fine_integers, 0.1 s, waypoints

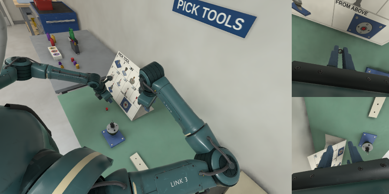R 454 -226 307, 32 1 -95, -93 17 -32, 40. L 580 67 86, 36 -16 -92, -42 -91 -1, 12. Base. Camera 29 -320 747, 71 20 -68, 37 -92 11
45404,-22598,30712,-18550,21902,-3003,3978,57991,6707,8624,29351,-6510,5975,1166,0,0,0

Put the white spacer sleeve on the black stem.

45399,-22604,30716,-18675,21909,-3011,3978,52271,3131,14360,29151,-6955,5799,20,-18,-24,3
